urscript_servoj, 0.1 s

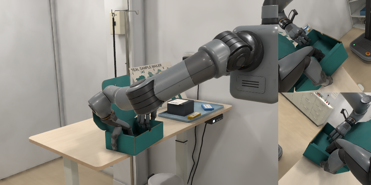R joints 62 24 -66 71 96 -58 -53, 564 71 929, -1 1 -100, -16 99 1, 4, tips 18 34 121, 24 53 123, 6 55 122, -13 57 119. L joints 33 59 -42 87 99 -69 -72, 537 269 904, 0 5 -100, 1 100 5, 61, tips 17 -7 123, 27 -83 125, 6 -86 124, -16 -86 121. Torso joints 766. Base. Camera -395 1073 1392, 70 -69 -21, -71 -71 -3
servoj([1.0795, 0.4203, -1.1588, 1.2469, 1.6821, -1.0142, -0.9279]) # right
rq_move(245) # right
set_thumb([0.018, 0.034, 0.121]) # right
set_index([0.024, 0.053, 0.123]) # right
set_middle([0.006, 0.055, 0.122]) # right
set_ring([-0.013, 0.057, 0.119]) # right
servoj([0.5791, 1.0226, -0.7334, 1.5228, 1.7261, -1.2082, -1.2573]) # left
rq_move(94) # left
set_thumb([0.017, -0.007, 0.123]) # left
set_index([0.027, -0.083, 0.125]) # left
set_middle([0.006, -0.086, 0.124]) # left
set_ring([-0.016, -0.086, 0.121]) # left
set_torso([0.766])
set_base([0.000, 0.000, 0.0000])

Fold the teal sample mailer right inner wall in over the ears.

servoj([1.0904, 0.4175, -1.1526, 1.2369, 1.6854, -1.0236, -0.9282]) # right
rq_move(255) # right
set_thumb([0.022, 0.061, 0.109]) # right
set_index([0.022, 0.030, 0.113]) # right
set_middle([0.006, 0.044, 0.119]) # right
set_ring([-0.014, 0.056, 0.119]) # right
servoj([0.5900, 0.9997, -0.7750, 1.4953, 1.6802, -1.2107, -1.2393]) # left
set_thumb([0.017, -0.008, 0.124]) # left
set_index([0.027, -0.084, 0.126]) # left
set_middle([0.006, -0.088, 0.127]) # left
set_base([0.000, 0.000, 0.0004])
